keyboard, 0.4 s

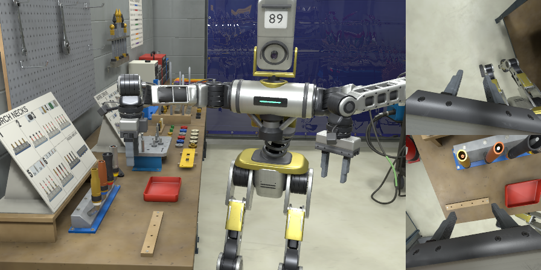R -199 394 1082, 0 100 0, -1 0 100, 80. L 380 436 1054, 0 100 0, -72 0 69, 47. Base. Camera 618, 0 29 96, 100 -1 0

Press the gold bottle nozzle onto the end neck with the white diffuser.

R> d75 r1 w6
